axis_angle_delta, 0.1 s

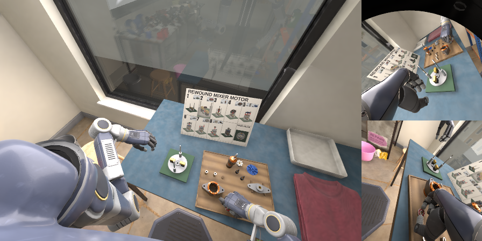R 260 -147 23, 0 1 -100, 43 90 0, 8, tips 18 30 107, 18 62 108, 6 43 69, -10 40 61, -21 39 55. L 350 285 154, 10 -18 -98, -46 87 -21, 19, tips 15 -30 125, 21 -64 125, 4 -65 126, -12 -65 122, -28 -67 109. Base. Camera 104 26 765, 60 22 -77, 34 -94 0

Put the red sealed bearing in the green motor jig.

right position: 0.6 0.4 2.0; rotation: 0.00 0.04 -1.00 1.5; gripper: 0.0; thumb: -0.1 0.3 -0.2; index: 0.1 -0.5 -0.2; middle: 0.0 0.0 -0.2; ring: 0.0 0.0 -0.2; little: 0.0 0.1 -0.2
left thumb: 0.0 0.0 0.0; index: 0.0 0.0 0.0; middle: 0.0 0.0 0.1; ring: 0.0 0.0 0.0; little: 0.0 0.0 0.0
base: 0.0 0.0 0.0
